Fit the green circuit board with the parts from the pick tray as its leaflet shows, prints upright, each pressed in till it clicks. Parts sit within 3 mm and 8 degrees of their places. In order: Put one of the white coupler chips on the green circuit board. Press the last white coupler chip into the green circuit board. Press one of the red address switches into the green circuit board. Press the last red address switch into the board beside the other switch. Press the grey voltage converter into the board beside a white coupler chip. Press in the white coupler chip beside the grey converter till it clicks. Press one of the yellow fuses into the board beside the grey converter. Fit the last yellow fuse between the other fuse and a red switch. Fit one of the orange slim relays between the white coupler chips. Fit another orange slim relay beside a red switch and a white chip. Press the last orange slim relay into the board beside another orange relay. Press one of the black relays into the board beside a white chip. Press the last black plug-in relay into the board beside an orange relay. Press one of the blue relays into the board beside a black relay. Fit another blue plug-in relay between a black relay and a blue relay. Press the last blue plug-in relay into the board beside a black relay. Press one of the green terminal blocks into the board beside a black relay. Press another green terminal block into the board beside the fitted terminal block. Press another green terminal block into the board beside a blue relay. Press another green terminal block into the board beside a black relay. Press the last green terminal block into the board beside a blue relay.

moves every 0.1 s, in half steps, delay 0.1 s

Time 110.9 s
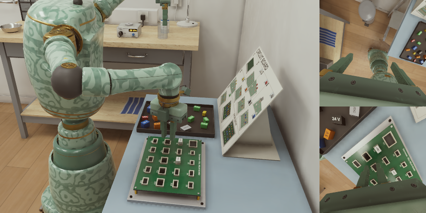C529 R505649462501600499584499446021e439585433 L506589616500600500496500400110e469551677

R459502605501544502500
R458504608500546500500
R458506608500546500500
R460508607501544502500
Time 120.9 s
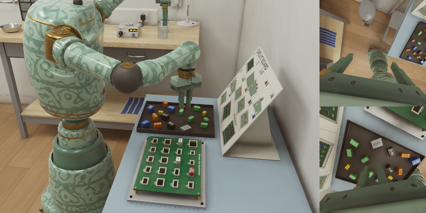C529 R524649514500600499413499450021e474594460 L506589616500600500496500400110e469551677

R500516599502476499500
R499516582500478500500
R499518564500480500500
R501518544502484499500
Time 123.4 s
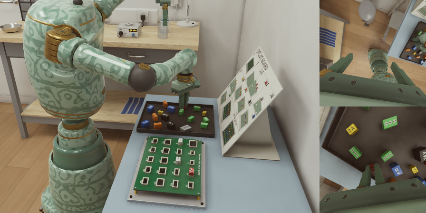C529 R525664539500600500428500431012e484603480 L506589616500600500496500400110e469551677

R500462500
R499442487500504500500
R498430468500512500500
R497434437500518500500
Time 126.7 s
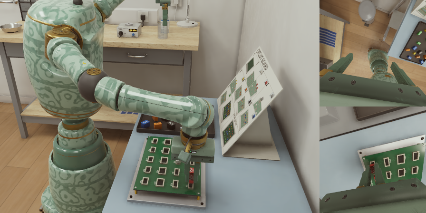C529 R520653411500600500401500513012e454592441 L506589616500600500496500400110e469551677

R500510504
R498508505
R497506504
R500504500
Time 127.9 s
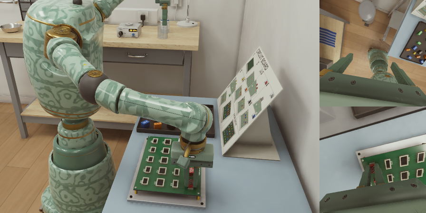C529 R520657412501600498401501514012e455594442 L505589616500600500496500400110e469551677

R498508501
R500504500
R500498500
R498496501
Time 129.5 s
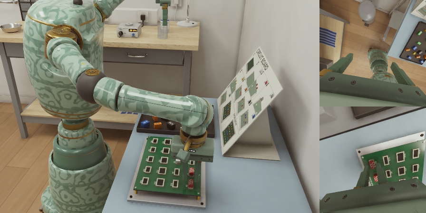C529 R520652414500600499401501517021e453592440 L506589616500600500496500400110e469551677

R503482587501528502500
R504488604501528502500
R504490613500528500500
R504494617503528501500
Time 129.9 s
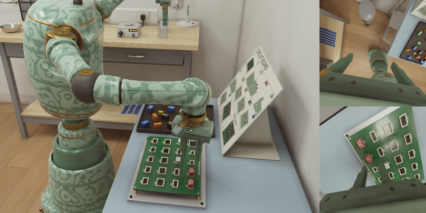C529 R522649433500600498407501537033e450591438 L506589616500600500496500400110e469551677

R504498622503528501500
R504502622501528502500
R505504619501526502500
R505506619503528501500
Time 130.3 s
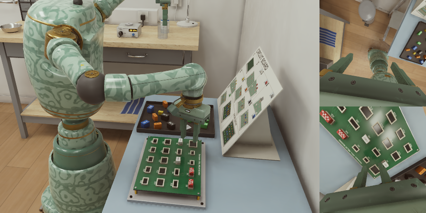C529 R523648459500600498417501556033e453593440 L506589616500600500496500400110e469551677

R506510621502528499500
R504514613500528500500
R504514598500528500500
R503516578501526502500
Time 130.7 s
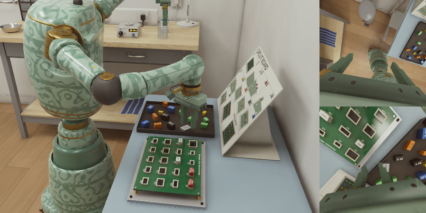C529 R525651483500600499430501572033e462597447 L506589616500600500496500400110e469551677

R502516561501524502500
R502516543502518499500
R499516527502512499500
R499512512
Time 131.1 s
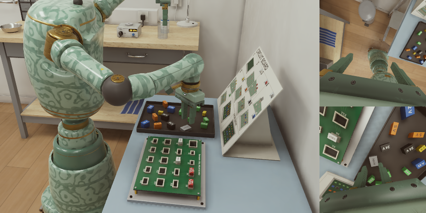C529 R525655495500600499443500582033e467602453 L506589616500600500496500400110e469551677

hold
hold
hold
R499512498
R499526498499500498500e498506501
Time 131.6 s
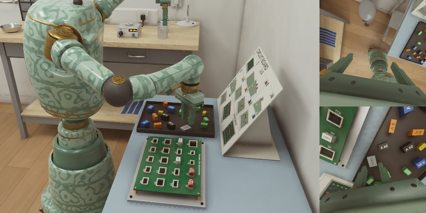C529 R525656496500600500444500583033e468603454 L506589616500600500496500400110e469551677

R498532501
R498528501
R498522501
R500514500
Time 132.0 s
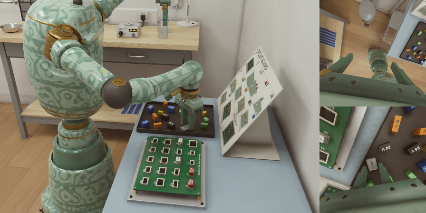C529 R525662496500600499444501583033e467605455 L506589616500600500496500400110e469551677

hold
R499500498500500500467
hold
hold
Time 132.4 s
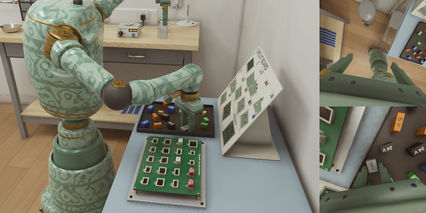C529 R525664496500600499444501583031e467606455 L506589616500600500496500400110e469551677

hold
R498496501
R498480501
R498462496500496500500
R501450479500480500500
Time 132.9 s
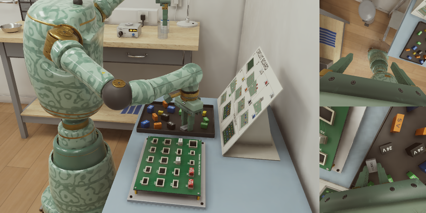C529 R525662496500600499444501583025e467605454 L506589616500600500496500400110e469551677

R502448457500460500500
R504458428500448500500
R505472407500442500500
R505486407500442500500
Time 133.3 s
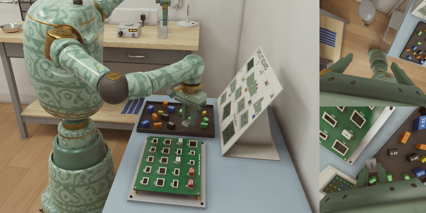C529 R526652487501600499424501566025e464598450 L506589616500600500496500400110e469551677

R504494419500442500500
R503502435500446500500
R503506450499452498500
R503510468497468499500
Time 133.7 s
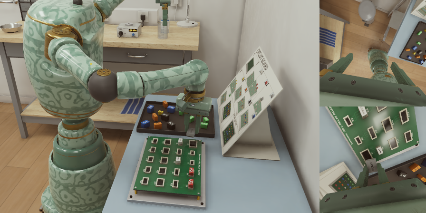C529 R527651469500600500404500529025e459594445 L506589616500600500496500400110e469551677

R500510482498484501500
R499506494500494500500
hold
hold
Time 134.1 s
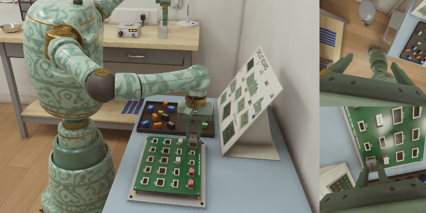C529 R527653465500600499401500513025e458594444 L506589616500600500496500400110e469551677

R499504498
R501510497
R502512499
R502510504
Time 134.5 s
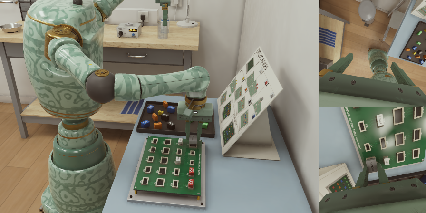C529 R527654464500600499401500513025e458594444 L506589616500600500496500400110e469551677

R498506505
R497504504
R500504500500498500500
R501506497
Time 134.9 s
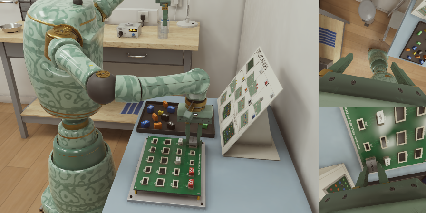C529 R527656465500600499401500513025e459595445 L506589616500600500496500400110e469551677

R500506500500500500500
R500510500
R500516500
R497522499
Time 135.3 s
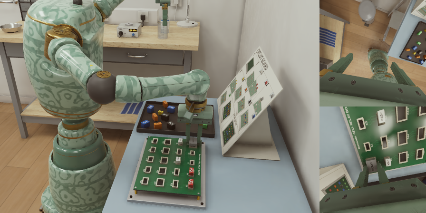C529 R527657465500600499401500513025e459596445 L506589616500600500496500400110e469551677

R497524499
hold
R497516499
R497508499
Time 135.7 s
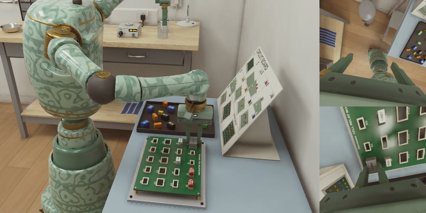C529 R527657465501600499401501513025e459596445 L505589616500600500496500400110e469551677

R497504499
R497498499
R497496499
hold
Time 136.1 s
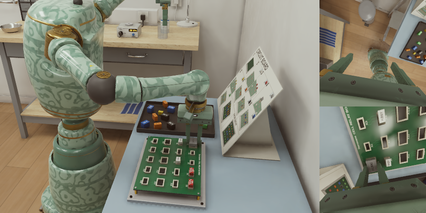C529 R527657465501600499401501513025e459596445 L506589616500600500496500400110e469551677

R497494499
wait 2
R497494499500500500510
R497494499500500500509
hold
R500500500
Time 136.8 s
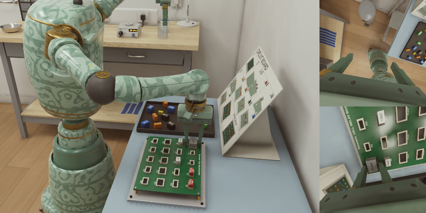C529 R527656465501600499401501513034e458595444 L506589616500600500496500400110e469551677

R501494502
R498482501
R487474500
R469472499
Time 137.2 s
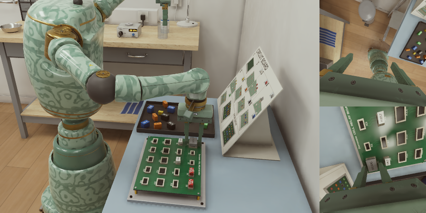C529 R527655465500600499401501513034e459595444 L506589616500600500496500400110e469551677

R455480499
R453492500
R462504500501500502466
R478510499
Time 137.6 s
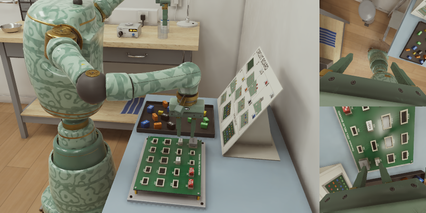C529 R519651465501600499401501513034e452593440 L506589616500600500496500400110e469551677

R489510501
R496504500
R497504499
R499508498
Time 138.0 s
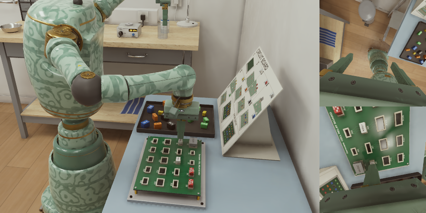C529 R516653465500600499401500513000e450593439 L506589616500600500496500400110e469551677

R500512500
R500512500
R498510501
R498512501
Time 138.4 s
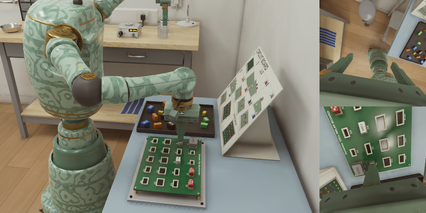C529 R516655465500600499401500513000e450594439 L506589616500600500496500400110e469551677

R498518501
R498526501
R498528501
R498528501
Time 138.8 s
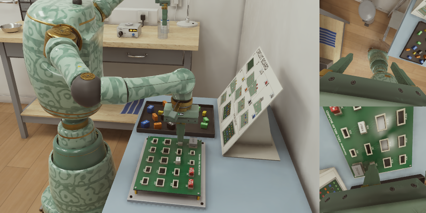C529 R516656465501600499401501513000e450595439 L505589616500600500496500400110e469551677

hold
hold
R498516501
R498504501
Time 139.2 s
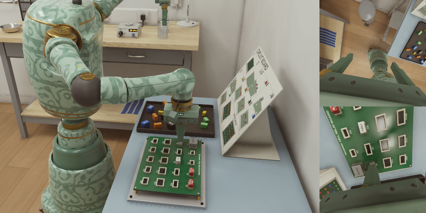C529 R516656465501600499401501513000e450595439 L505589616500600500496500400110e469551677

R498492501
R499482503
R498482501
hold
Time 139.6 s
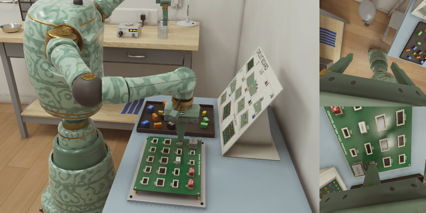C529 R516654465500600499401500513000e450594439 L506589616500600500496500400110e469551677

hold
R500500500
R501498502
R502492508500502500500
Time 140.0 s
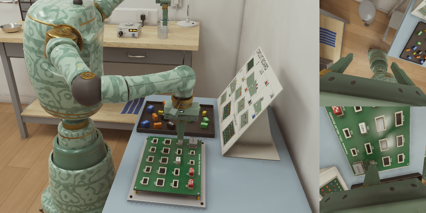C529 R516653465500600499401500513000e450594439 L506589616500600500496500400110e469551677

R506484517500504500500
R515482533500506500500
R523486549500510500524
R531490565500512500500
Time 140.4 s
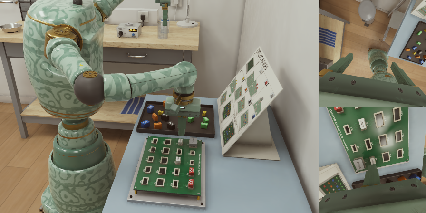C529 R518651468500600499401500516000e452593440 L506589616500600500496500400110e469551677

R536492578500512500500
R542494589500510500500
R544498594500510500500
R545502596499512498500
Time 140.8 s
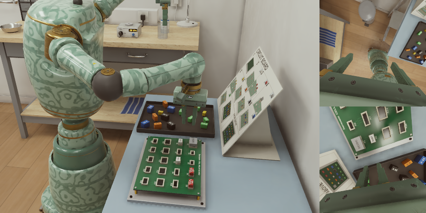C529 R526649484500600499403500524024e464594449 L506589616500600500496500400110e469551677

R544504594499512498500
R542506595500512500500
R543508592500512500500
R539512583499512498500
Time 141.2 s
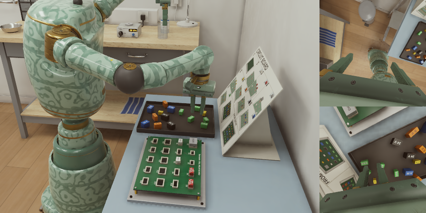C529 R536650505500600499406500533024e478596464 L506589616500600500496500400110e469551677

R534514572501512497500
R526516556501510497500
R519516540500508500500
R512516525
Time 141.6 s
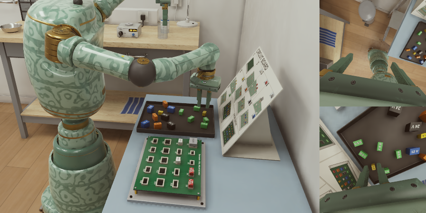C529 R544653520500600499409500541024e485598480 L506589616500600500496500400110e469551677

R506512513501502497500
R502506504501502497500
R498502501
hold
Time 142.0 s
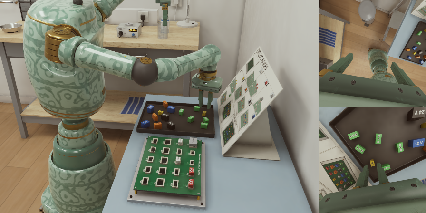C529 R546656524500600499410501543024e486599484 L506589616500600500496500400110e469551677

hold
R502512499
R501524497
R499532498
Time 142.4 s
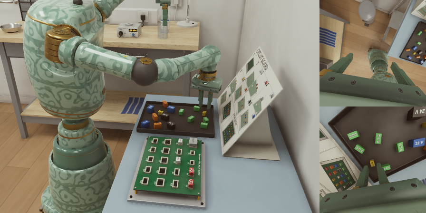C529 R546657524500600499410501543024e486600484 L506589616500600500496500400110e469551677

R500528500
R500522500
R500512500
R498504501500502500500
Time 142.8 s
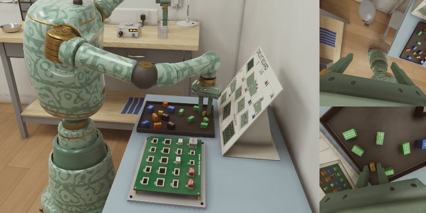C529 R546663524500600499410500543024e486603485 L506589616500600500496500400110e469551677

R498500501500502500476
hold
hold
hold
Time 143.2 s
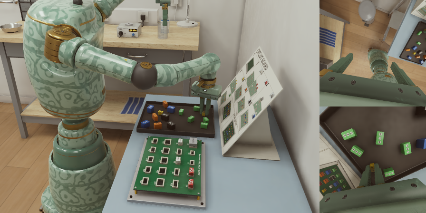C529 R546664524500600499410500544011e486604485 L506589616500600500496500400110e469551677

R499496498
R499478498
R497460495500498500500
R491452471500494500500
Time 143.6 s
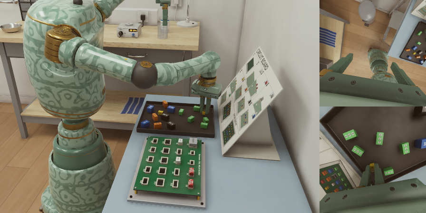C529 R546661524500600499410501544011e486603485 L506589616500600500496500400110e469551677

R484456441500490500500
R476462410500488500500
R469472391501488502500
R467478383501488502500
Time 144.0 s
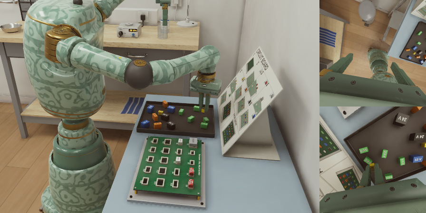C529 R542652509501600499407501537011e482597473 L506589616500600500496500400110e469551677

R469482382500488500500
R469486382500488500500
R467488383499488503500
R468492380498488501500
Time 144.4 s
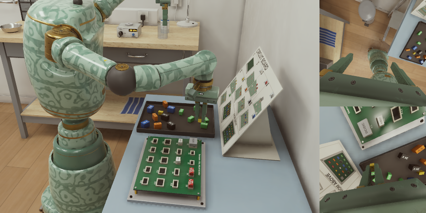C529 R535649484501600499404501528011e471594456 L506589616500600500496500400110e469551677

R470496384500488500500
R471500396500488500500
R476504410500488500500
R480510430500488500500
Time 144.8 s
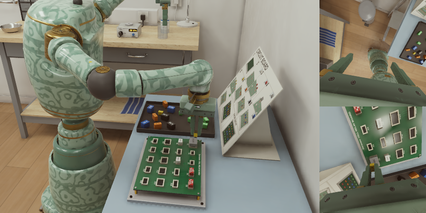C529 R528648461500600499402500519011e460592445 L506589616500600500496500400110e469551677

R486514447500490500500
R492518468498494501500
R496518486
R498510496
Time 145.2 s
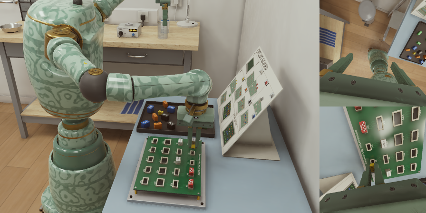C529 R526652451500600499401500513011e455592442 L506589616500600500496500400110e469551677

R498502501499500498500
R498498501
hold
R500500500
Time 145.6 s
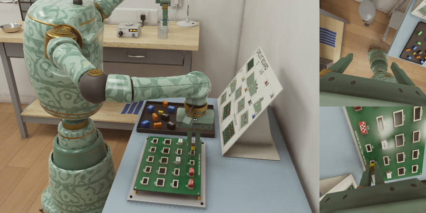C529 R525652451500600499401501513011e454593441 L506589616500600500496500400110e469551677

R499506498
R498512496
R497512499
R499510503
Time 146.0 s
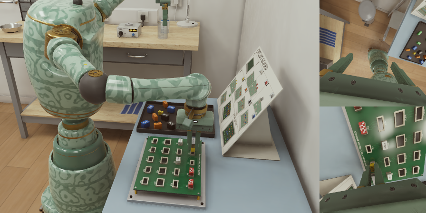C529 R525654450500600499401500513011e454593441 L506589616500600500496500400110e469551677

R498506505
R497504504
R499504498
R501504497
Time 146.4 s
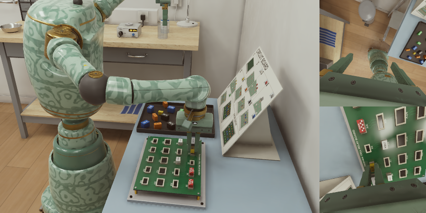C529 R525656451501600499401501513011e454594441 L506589616500600500496500400110e469551677

R500506500
R500508500
R500512500
R498522501
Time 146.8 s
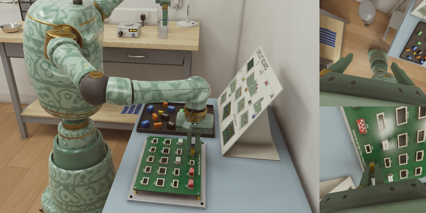C529 R525656451500600499401501513011e455594442 L506589616500600500496500400110e469551677

R497524499
R497522499
R499514498
R499508498
